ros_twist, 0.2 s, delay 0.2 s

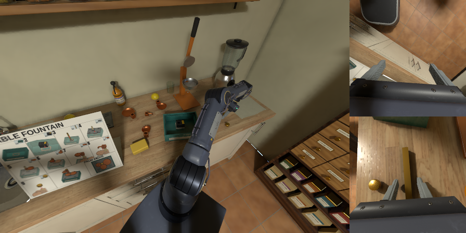R 96 -713 22, 25 44 -86, 87 -50 0, 46. L 392 397 213, 0 0 -100, 0 100 0, 110. Base. Head -54 48. Camera 18 -65 639, 39 -54 -74, -81 -59 0

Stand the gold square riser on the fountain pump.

right_twist: {linear: {x: 0.001, y: 0.000, z: -0.002}, angular: {x: -0.03, y: -0.02, z: 0.00}}
right_gripper: {position: 0.006}
left_twist: {linear: {x: 0.000, y: 0.000, z: 0.000}, angular: {x: 0.00, y: 0.00, z: 0.00}}
left_gripper: {position: 0.110}
cmd_vel: {linear: {x: 0.000, y: 0.000}, angular: {z: 0.00}}
head: {pan: 0.00, tilt: 0.00}
